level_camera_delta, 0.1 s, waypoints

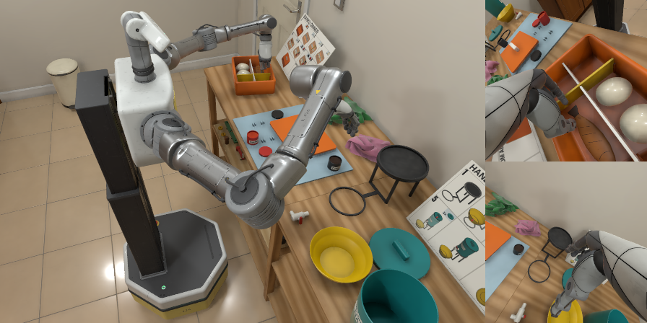R 263 678 777, 0 100 0, 96 0 28, 104, tips 9 -10 133, 25 112 135, 7 113 135, -11 113 131. L 108 988 1655, -1 97 25, -4 -25 97, 19, tips 15 -26 134, 16 -76 134, 7 -46 75, -11 -45 66. Base. Camera 1919, 0 72 69, 100 0 0

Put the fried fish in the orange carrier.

R500500500500500500500 L500494496497500499495t500498501i500505501m500501503r500501505 B500500500
